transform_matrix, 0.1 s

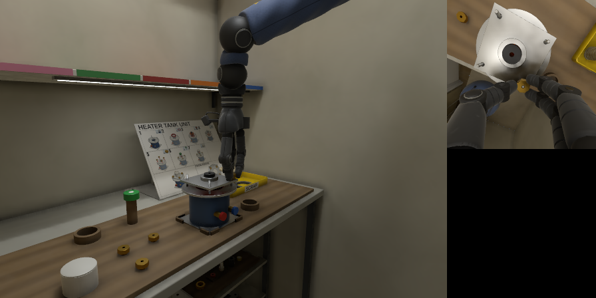R 832 -240 156, 0 0 -100, 40 -92 0, 14, tips 0 -19 176, 15 17 178, -15 17 178. Base. Camera 369 310 344, 66 -73 -17, -74 -67 1
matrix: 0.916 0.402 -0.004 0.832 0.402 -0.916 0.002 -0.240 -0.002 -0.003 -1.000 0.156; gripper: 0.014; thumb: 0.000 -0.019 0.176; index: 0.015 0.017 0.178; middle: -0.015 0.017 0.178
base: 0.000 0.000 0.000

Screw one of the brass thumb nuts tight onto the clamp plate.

matrix: 1.000 -0.030 -0.002 0.834 -0.030 -1.000 0.000 -0.240 -0.002 0.000 -1.000 0.156; gripper: 0.000; thumb: 0.000 -0.009 0.173; index: 0.015 0.011 0.175; middle: -0.015 0.010 0.175
base: 0.000 0.000 0.001
